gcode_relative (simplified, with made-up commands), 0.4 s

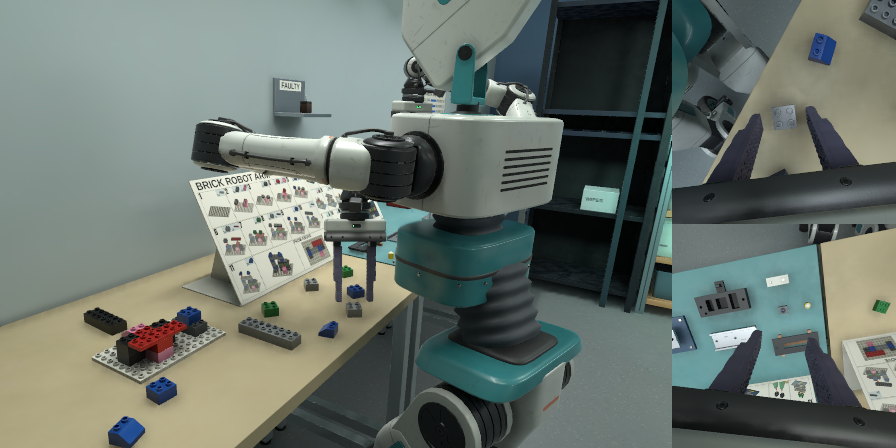R 430 -260 293, 0 0 -100, 0 100 0, 57. L 204 148 43, -21 14 -97, 55 84 0, 56. Base. Camera -449 770 438, 73 -63 -25, -64 -76 4

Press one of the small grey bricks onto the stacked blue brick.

T2 G91 G1 X-0.1 Y-0.3 Z-17.6 A0.1 B0.2 C0.0 S16.3
